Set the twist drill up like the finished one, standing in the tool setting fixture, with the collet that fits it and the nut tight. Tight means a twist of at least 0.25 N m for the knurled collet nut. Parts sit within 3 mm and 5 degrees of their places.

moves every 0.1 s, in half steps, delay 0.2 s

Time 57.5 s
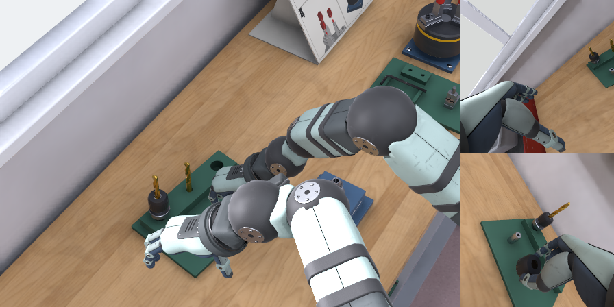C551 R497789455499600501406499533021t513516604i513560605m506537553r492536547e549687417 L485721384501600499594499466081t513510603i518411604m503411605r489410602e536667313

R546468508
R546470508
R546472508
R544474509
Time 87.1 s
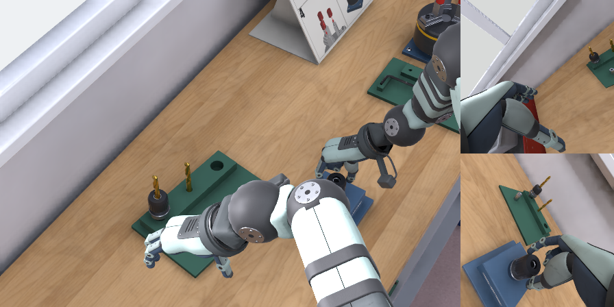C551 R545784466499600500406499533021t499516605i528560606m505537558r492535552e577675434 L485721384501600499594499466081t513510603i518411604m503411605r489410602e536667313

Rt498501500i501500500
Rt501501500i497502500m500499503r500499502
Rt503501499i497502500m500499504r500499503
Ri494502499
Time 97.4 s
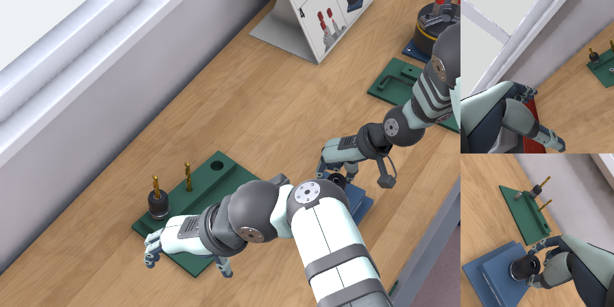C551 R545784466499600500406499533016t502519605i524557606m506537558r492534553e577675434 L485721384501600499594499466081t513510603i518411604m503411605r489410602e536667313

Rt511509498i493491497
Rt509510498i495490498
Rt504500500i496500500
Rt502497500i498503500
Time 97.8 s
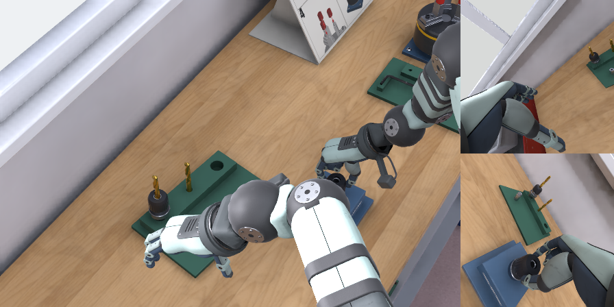C551 R545784466499600500406499533020t511515605i514560605m506537558r492534553e577675434 L485721384501600499594499466081t513510603i518411604m503411605r489410602e536667313

R500498497t501495500i499504500
Rt499496500i501503500
Rt492498500i507501500
Rt486502500i514498500
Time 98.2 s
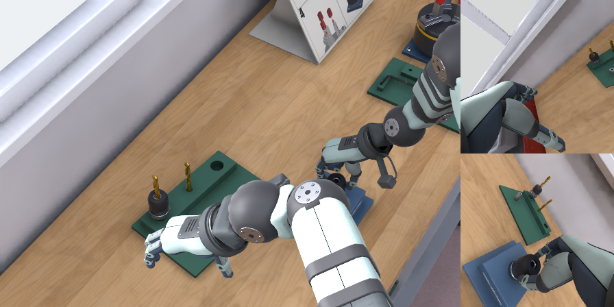C551 R545784466499600500406499533026t514512605i512563605m506537558r492534553e577675434 L485721384500600499594499466081t513510603i518411604m503411605r489410602e536667313

Rt484506500i516495500
Rt489508500i511493500
Rt497510500i503492499
Rt504512499i496489498
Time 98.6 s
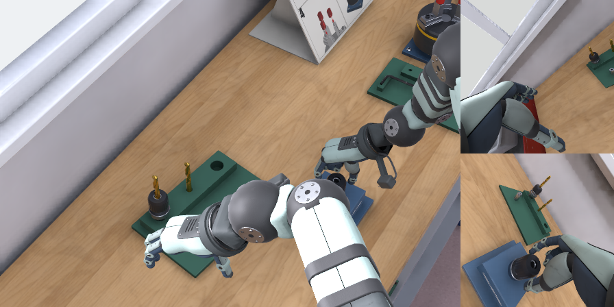C551 R545784466499600500406499533023t498513605i527561605m506537558r492534553e576675434 L485721384501600499594499466081t513510603i518411604m503411605r489410602e536667313

Rt507512499i494489498
Rt508507500i494491498
Rt508505500i494492498
Rt509505500i493493498
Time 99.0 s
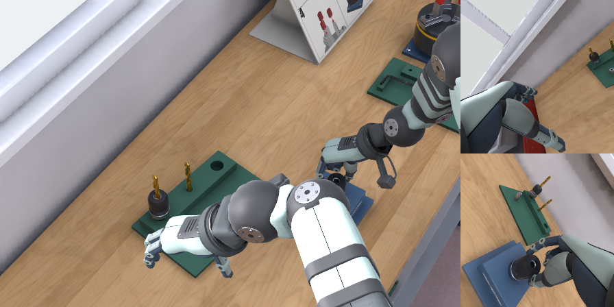C551 R545784466499600500406499533012t498522604i528555605m506537558r492534553e576675434 L485721384501600499594499466081t513510603i518411604m503411605r489410602e536667313

Rt511505499i493493497
Rt511506499i492493497
Rt512507498i493492497
Rt511508498i493492498
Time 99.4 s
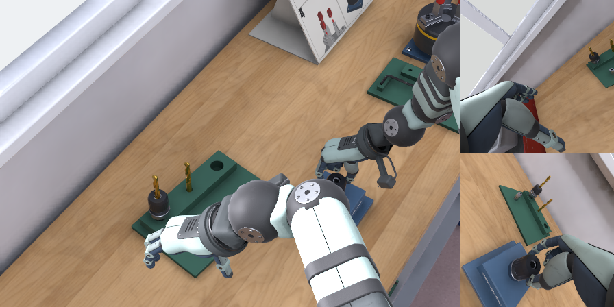C551 R545784466499600500406499533017t503518605i522558605m506537558r492534553e577675434 L485721384501600499594499466081t513510603i518411604m503411605r489410602e536667313

Rt510509498i495491498
Rt508510498
Rt504498500i498501500
Rt502495500i498504500
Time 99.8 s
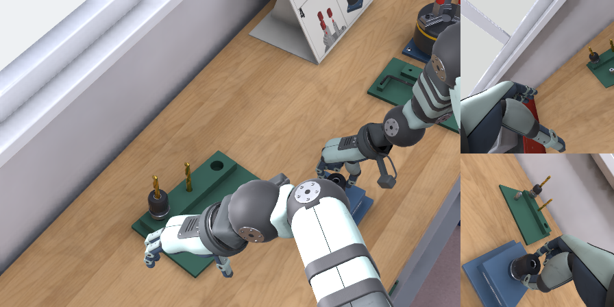C551 R545784466499600501406499533020t512516604i513560605m506537558r492534553e577675434 L485721384500600499594499466081t513510603i518411604m503411605r489410602e536667313

Rt501495500i499505500
Rt495497500i504503500
Rt488501500i511500500
Rt484505500i516495500
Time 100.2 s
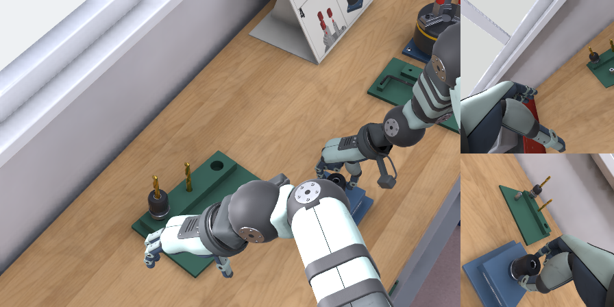C551 R545784466499600500406499533027t514511604i512564605m506537558r492534553e577675434 L485721384500600499594499466081t513510603i518411604m503411605r489410602e536667313

Rt486506500i514494500
Rt494508500i506492500
Rt502510500i498490499
Rt507512500i494489498
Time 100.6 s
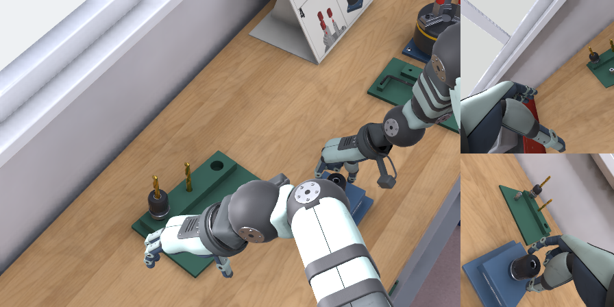C551 R545784466499600500406499533021t496515605i529559605m506537558r492534553e577675434 L485721384501600499594499466081t513510603i518411604m503411605r489410602e536667313

Rt508508500i494491498
Rt508506500
Rt509506500i494492498
Rt509506499i493493497
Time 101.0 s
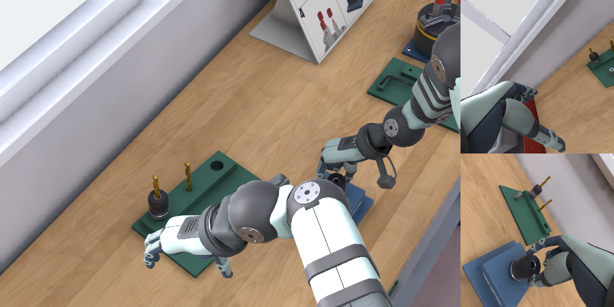C551 R545784466499600500406499533013t499521605i527556605m506537558r492534553e576675434 L485721384501600499594499466081t513510603i518411604m503411605r489410602e536667313

Rt510506499i492493497
Rt511507498i492492497
Rt511508498i493492497
Rt511509498i494491498
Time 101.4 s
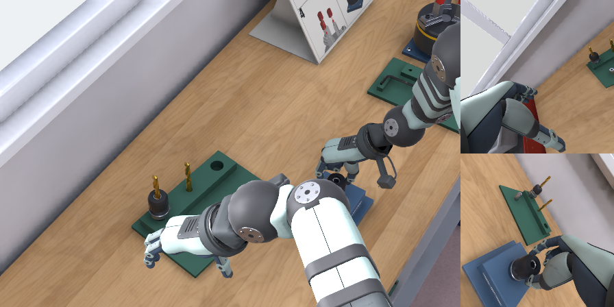C551 R545784466499600500406499533018t504518605i521558605m506537558r492534553e577675434 L485721384501600499594499466081t513510603i518411604m503411605r489410602e536667313

hold
Rt504499500i496500500
Rt502497500i498503500
Rt502495500i499505500
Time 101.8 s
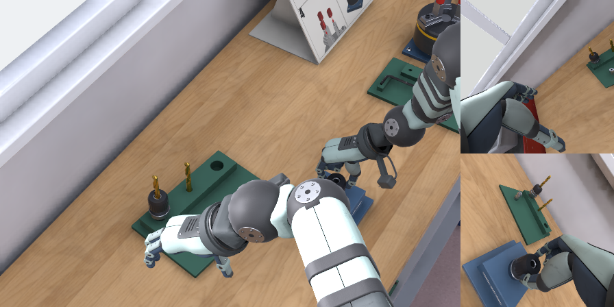C551 R545784466499600500406499533021t513515605i513560605m506537558r492534553e577675434 L485721384500600499594499466081t513510603i518411604m503411605r489410602e536667313

Rt498497500i502504500
Rt491499500i509501500
Rt484503500i514497500
Rt484506500i515494500
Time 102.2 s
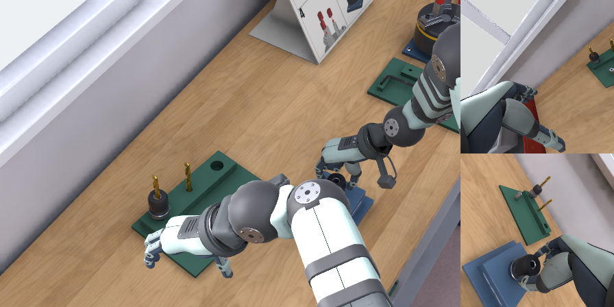C551 R545784466499600500406499533027t513511605i513565605m506537558r492534553e577675434 L485721384501600499594499466081t513510603i518411604m503411605r489410602e536667313

Rt490508500i509493500
Rt499510500i501491499
Rt506512500i496489498
Rt507511499i494489497
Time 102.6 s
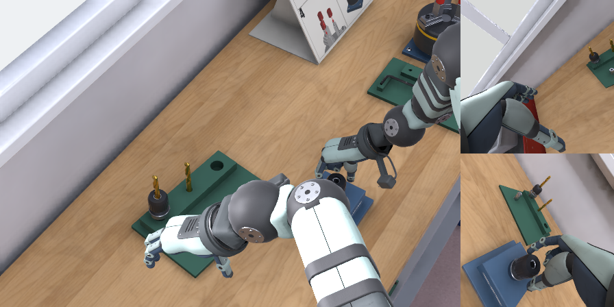C551 R545784466499600500406499533018t496517605i529558605m506537558r492534553e577675434 L485721384501600499594499466081t513510603i518411604m503411605r489410602e536667313

Rt508506500i494491498
Rt509505500i494492498
Rt509505500i493493498
Rt511506499i493493498
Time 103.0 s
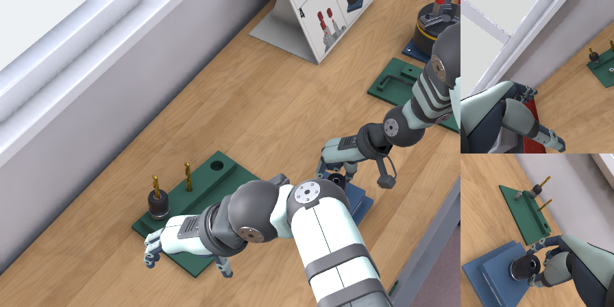C551 R545784466499600500406499533013t499521605i527556605m506537558r492534553e576675434 L485721384501600499594499466081t513510603i518411604m503411605r489410602e536667313

Rt511506498i492493497
Rt512507498i493492497
R502498496t511508498i493491497
R502498496t509509498i495491498
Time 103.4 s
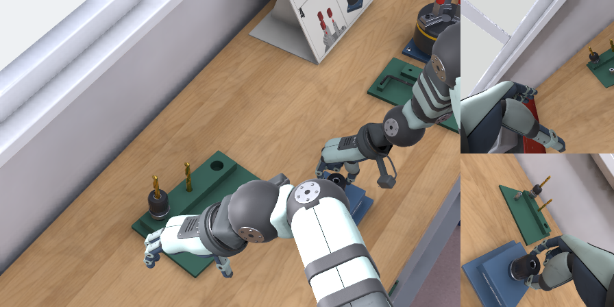C551 R545784466499600500406499533018t505517605i519559605m506537558r492534553e577675434 L485721384501600499594499466081t513510603i518411604m503411605r489410602e536667313

Rt507510498
Rt503498500i498502500
Rt502495500i499505500
Rt500495500i500505500
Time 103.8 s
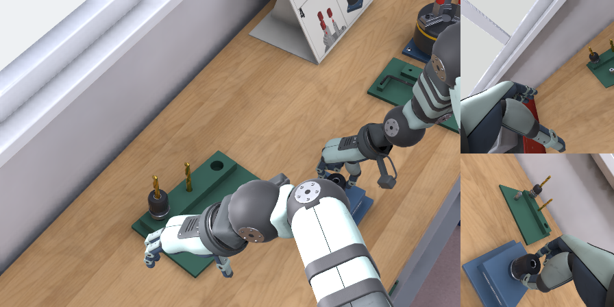C551 R545784466499600501406499533020t513516604i512560605m506537558r492534553e577675434 L485721384500600499594499466081t513510603i518411604m503411605r489410602e536667313

Rt495497500i506502500
Rt487501500i512498500
Rt484505500i516495500
Rt487507500i512493500
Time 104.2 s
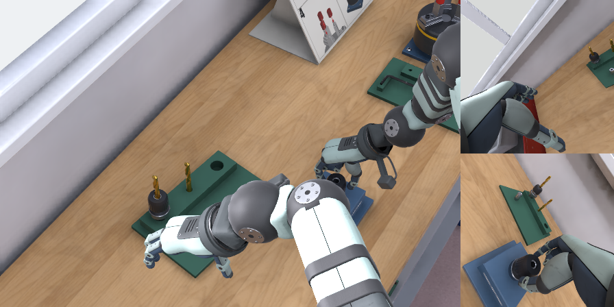C551 R545784466499600500406499533027t510511604i515564605m506537558r492534553e576675434 L485721384501600499594499466081t513510603i518411604m503411605r489410602e536667313

Rt496509500i505492499
Rt503511500i497490499
Rt507512500i494489498
Rt508507500i494491498
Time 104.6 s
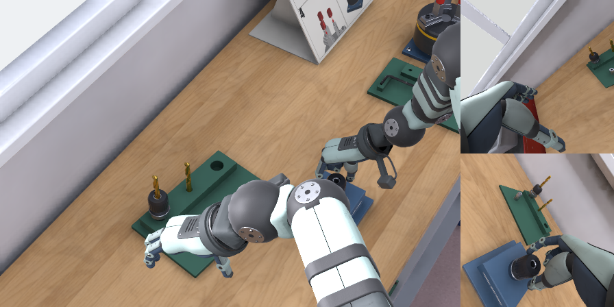C551 R545784466499600500406499533015t497519605i529556605m506537558r492534553e576675434 L485721384501600499594499466081t513510603i518411604m503411605r489410602e536667313

Rt508506500
Rt509505500i494493498
Rt510506499i493493497
Rt511506499i492493498
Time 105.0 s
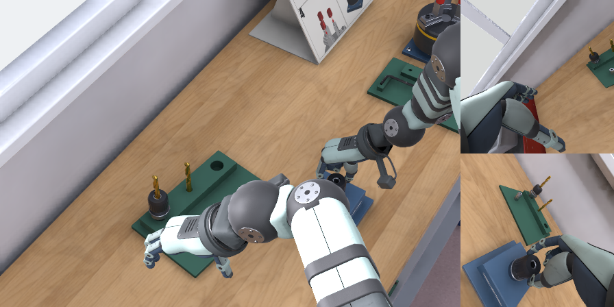C551 R545784466499600500406499533013t500520605i527556605m506537558r492534553e576675434 L485721384501600499594499466081t513510603i518411604m503411605r489410602e536667313

Rt511507498i492492497
Rt511508498i492492497
Rt510509498i494491498
Rt508510498i496490498
